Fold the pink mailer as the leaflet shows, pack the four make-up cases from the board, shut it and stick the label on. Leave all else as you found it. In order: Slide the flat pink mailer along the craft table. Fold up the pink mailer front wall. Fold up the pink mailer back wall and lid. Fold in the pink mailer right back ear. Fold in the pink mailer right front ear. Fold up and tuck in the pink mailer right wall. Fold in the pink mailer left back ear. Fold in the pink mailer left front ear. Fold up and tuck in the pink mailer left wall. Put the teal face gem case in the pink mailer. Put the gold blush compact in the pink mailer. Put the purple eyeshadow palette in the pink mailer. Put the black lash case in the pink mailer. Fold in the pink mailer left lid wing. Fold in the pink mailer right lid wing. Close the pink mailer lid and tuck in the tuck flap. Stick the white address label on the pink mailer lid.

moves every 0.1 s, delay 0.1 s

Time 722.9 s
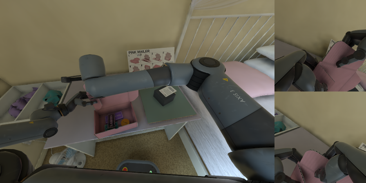C548 R448589336486599496469499595000t517538623i524550625m506551623r487551620e554546310 L441603330593532519519501402020t516474623i525437625m506437624r486434621e377529239 E503548

R500499509 L500500510
R499499510 L500499510
R498499510 L499499510
R499499510 L499500510r500499500
R499500509 L499500508
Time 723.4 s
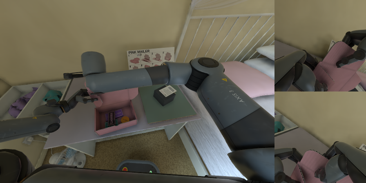C548 R448589340486599496470500595000t517538623i524550625m506551623r487551620e553546310 L440603335593532519519501402020t516474623i525437625m506437624r486434621e377530243 E503548

R499500507 L500500506
R500499504 L500500504
R500499502
L500500501
hold
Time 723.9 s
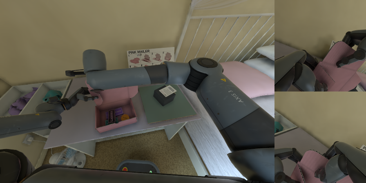C548 R448589344486599496469500595000t517538623i524550625m506551623r487551620e553546310 L440603338593532519519501402021t516474623i525437625m506437624r486433621e377530245 E503548

R500500500i498476487
hold
Lt501498500i500503499m500501500
L501500501t501493499i500506498m500502499
L500499502t501488497i499509497m500504499r500501500
L500499501t501485496i499510497
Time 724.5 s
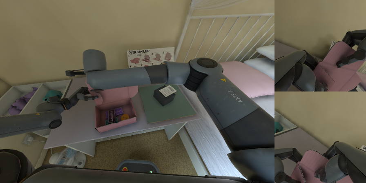C548 R448589344486599496469499595000t517538623i524550625m506551623r487551620e553546310 L440603338593532519519501402017t517472623i525438625m506438624r486433621e377531246 E503548

Li499509497m500503499
Li499510497m500504499r500501500
Lt500495499i499511497m500504499r500501500
Lm500504499r500501500
Lt500495499i499510497r500501500
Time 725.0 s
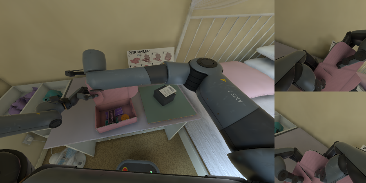C548 R448589343486599496469499595000t517537623i524550625m506551623r487551620e553546310 L440603339593532519520501402005t517463621i525442624m506442623r486434621e377531246 E503548

Lt500496499i500507498
Lt500499500i500505499m500501500
Lt500502501i500504499m500500501
Lt500503501i500503499
Lt500503501i500502499
Lm500500499
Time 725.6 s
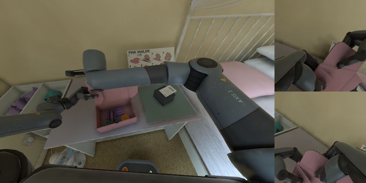C548 R448589343486599496469499595000t517537623i524550625m506551623r487551620e553546310 L440603339593532519520501402009t516467623i525441625m506442624r486435621e377530246 E503548

Lt500501500
Lt500501500i500502500m500499500
Lr500499500
hold
Li500503499
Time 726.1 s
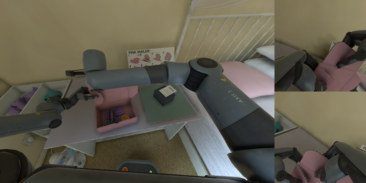C548 R448589344486599496469499595000t517537623i524550625m506551623r487551620e553546310 L440603339593532519519501402013t516470623i525440626m506440624r486435621e377530246 E503548

hold
Li500502499
L500500498i500501500
L498500496t500501500i500499500m500499500
L495500494500501500500m500499500r500499500
L492501493t500502500i500500499m500499500r500498500
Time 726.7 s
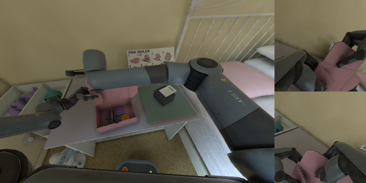C548 R448589344486599496469499595000t517537623i524550625m506551623r487551620e553546310 L439602338593532519519501402017t516471624i525436626m506438625r486434621e377530245 E503548

L487501492t500502500i500500499m500499499r500497500
L484500492t500504500i500499499m500498499r500495500
Rt507536481m500492495r500495498 L481500493t500510499i501492498m500491498r499490500
L478500493t501516499i501486498m500487498r499487500
L477500493t500511500i501487498m500487499
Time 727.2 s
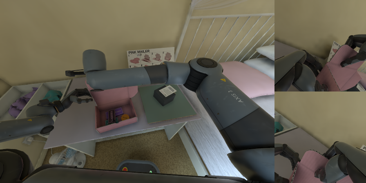C548 R448589344486599496469499595000t517538623i524550625m506551623r487551620e553546310 L432603334593532518519501402034t516479623i526428625m506430624r485425621e377529241 E503548

L478500494t500503500i500495500m500494500r500496500
L481500495i500501501m500499501r500501500
L486499496r500503500
L493500498i500502500
L497500499
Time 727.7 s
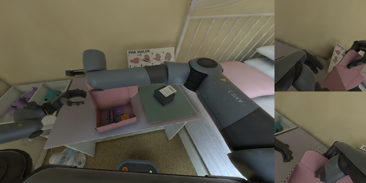C548 R448589344486599496470499595000t517538623i524550625m506551623r487551620e553546310 L422603331593532518519501402048t517486623i526421625m506421625r485421621e378528238 E503548

hold
hold
Rt506531485i498479489m500493496 L501498500
Rt502514495i499491496m500497498r500498499 L500497500
Rt500499500i500501500m500501500r500501500 L500494501
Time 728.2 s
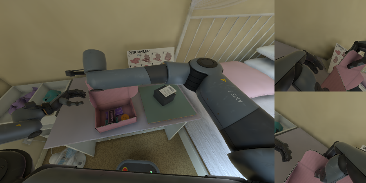C548 R448589344486599496469499595000t517537623i524550625m506551623r487551620e553546310 L422602331593532518519501402048t517486623i526422624m506421625r485421621e378528237 E503548

Rt500499500i500501500m500501500 L499491501
Rt500499500i500501500m500502500r500502500 L499487501
R503499501t500499500i500502500m500502500r500503500 L499484501
R517498504498500502500t500496500i501505500m500504500r500505500 L498481501
R533498508496500505500t500490500i501516501m500511501r499511500e537505500 L499479501
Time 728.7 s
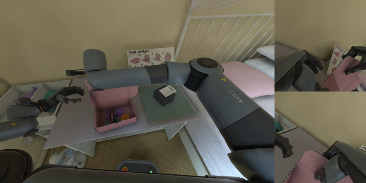C548 R449589344486599496469500595003t517534624i524553625m506554623r487554621e553546310 L421596332593532518519501402048t517486623i526422624m506421625r485421621e379526234 E503548

R542498511496500506500t500487500i502517500m500515501r499511500e546505497 L500477501
R543498511496500507500t500485500i502518499m500516501r499513500e547507493 L500475502
R541498511496500509500t500488500i501513499m500515501r499515501 L498474502e505495486
R539498512495500512500t500493500r499512500 L496473501
R540499512495500513500 L496473501
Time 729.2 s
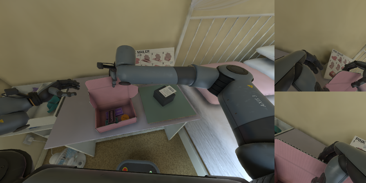C548 R470588349472595489469502595043t517516624i526577625m506576624r485574621e576550307 L420583332593533518519501402048t517486623i526422624m506421625r485421621e381523227 E503548

R540497513496500514500r500503500e544510479 L498472502
R540499513495500514500 L498474502
R537500512495500515500 L497475501
R534502511495501516500 L497476501
R532503511495501516500 L498478501
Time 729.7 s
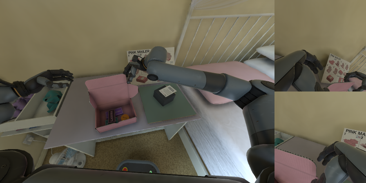C548 R489587355447583481469501595048t516514624i526579625m506578625r485579621e598557296 L418569333593533518519501402048t517486623i526422624m506421625r485421621e384520222 E503548

R532503510494500516500 L498480501
R531504510494500516500 L498483502
R527509512495500516500 L499486502
R522514515495500516500 L499489501
R515521519495501516500 L499493501
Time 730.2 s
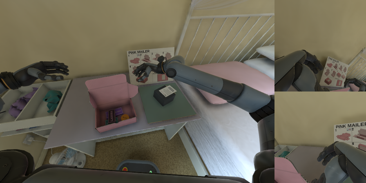C548 R504590361425561475469501595048t516514624i526579625m506579625r485579621e610563284 L417559334593533518519501402048t517486623i526422624m506421625r485421621e386517220 E503548

R510527521495501516500 L499496501
R508531523495500516500
R505530521495500515500
R494522509496500511500
R484512498498501506500e490512501
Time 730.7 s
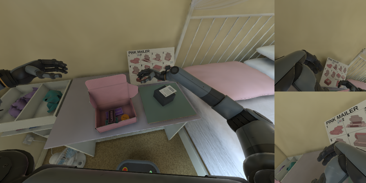C548 R508603372411535471469501595048t516514624i526579625m506579625r485579621e603581283 L417558334593533518519501402048t517486623i526422624m506421625r485421621e386517219 E503548

R487504495499501503500e497503501 Le499503498
R495501497500500501500
hold
hold
hold
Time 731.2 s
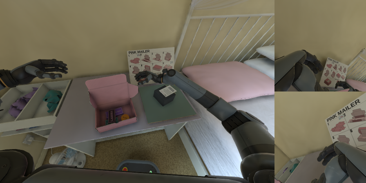C548 R503605370409531470469501595048t516514624i526579625m506579625r485579621e600585284 L417558334593532518519502402048t517486623i526422624m506421625r485421621e386517219 E503548

hold
hold
L501500503500499501500
L503500509501498502500
L506501515501497503500
L509502520501497505500
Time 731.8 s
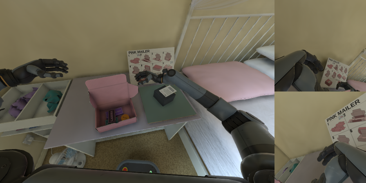C548 R503605370410531470469501595048t516514624i526579625m506579625r485579621e600585284 L418558336592534520520502402048t517486623i526422624m506421625r485421621e386518220 E503548

L512502525501496506500
L514501530501494507500
L517502532501493508500e492505521
L520503533501493509500e492505524
L523503533500493510500
